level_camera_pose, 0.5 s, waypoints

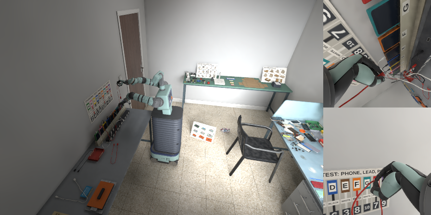R -544 837 1749, -76 56 -32, -59 -40 71, 0, tips 14 32 90, 16 44 91, 5 38 54. L -550 1153 1728, 1 31 -95, 100 0 1, 6, tips 13 -29 104, 17 -48 105, 4 -48 105. Base. Camera 2147, -1 55 83, 100 1 0
R364709687424556468441460571000t500500500i500500500m500500500 L363788682501531405600500501006t500500500i500500500m500500500 B500500500

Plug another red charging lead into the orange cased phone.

Rt501504498i501496498 L363788682501531405600500501000t501483494i499512496m500506498 B500499499
